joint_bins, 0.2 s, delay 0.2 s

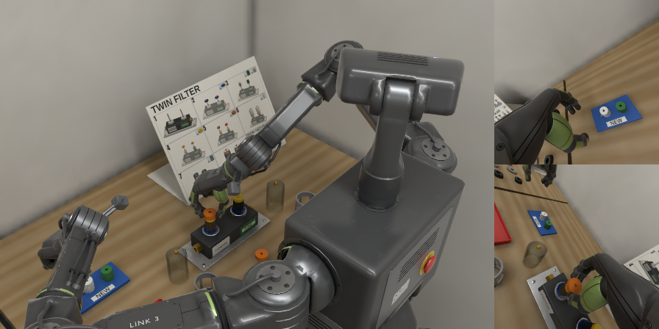R joints 105 28 -122 115 -131 46 -100, 461 -31 945, 0 0 -100, 88 48 0, 25, tips 14 26 124, 24 66 125, 5 66 125, -10 43 56, -22 42 51. L joints 87 63 -95 108 53 -64 65, 527 305 970, 0 0 -100, -99 -17 0, 47, tips 15 -16 124, 24 -78 125, 6 -77 125, -10 -40 66, -22 -39 60. Torso joints 455. Base. Camera -261 610 1862, 53 -57 -62, -73 -69 1

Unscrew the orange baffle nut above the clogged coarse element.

126 123 132 129 125 148 152 73 128 118 130 128 133 129 128 133 130 128 128 128 128 128 128 128 128 128 128 128 128 128 125 128 128 128 128 128 128 128 128 128 128 128 128 128 128 128 128 128 128 128
